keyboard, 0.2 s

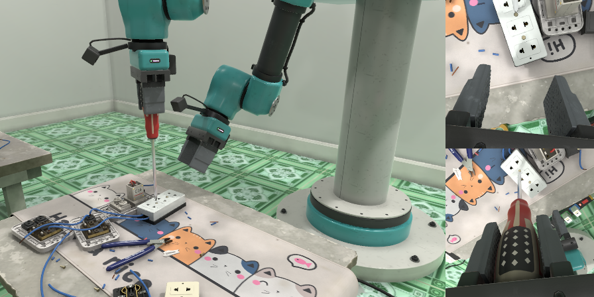R -136 140 673, 0 100 0, -41 0 91, 34. L -63 280 736, -44 83 -34, -48 10 87, 56. Camera 660, 0 32 95, 100 -1 0

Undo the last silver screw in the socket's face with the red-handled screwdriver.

R> r1 e23 x34
